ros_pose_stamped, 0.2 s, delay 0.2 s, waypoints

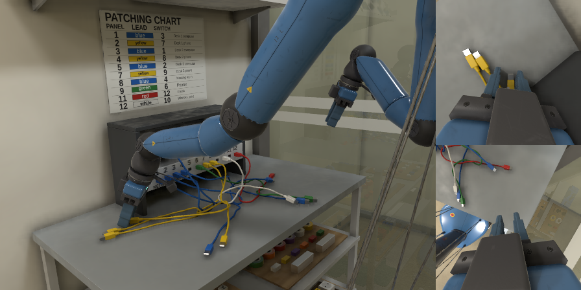R 386 -338 220, 39 8 -92, 56 -81 17, 24. L 667 296 17, 31 24 -92, 64 -77 1, 35. Base. Camera -140 761 437, 67 -70 -24, -73 -69 -4
right_pose: {position: {x: 0.3856, y: -0.3381, z: 0.2201}, orientation: {x: 0.930, y: 0.308, z: 0.199, w: 0.025}}
right_gripper: {position: 0.0237}
left_pose: {position: {x: 0.6668, y: 0.2956, z: 0.0169}, orientation: {x: -0.921, y: -0.334, z: -0.189, w: 0.064}}
left_gripper: {position: 0.0347}
base: {forward: 0.0000, left: 0.0000, turn_left: 0.000}

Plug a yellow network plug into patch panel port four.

right_pose: {position: {x: 0.3850, y: -0.3382, z: 0.2199}, orientation: {x: 0.929, y: 0.309, z: 0.200, w: 0.029}}
left_pose: {position: {x: 0.6568, y: 0.2889, z: 0.0164}, orientation: {x: -0.927, y: -0.316, z: -0.193, w: 0.064}}
base: {forward: -0.0003, left: 0.0002, turn_left: 0.000}
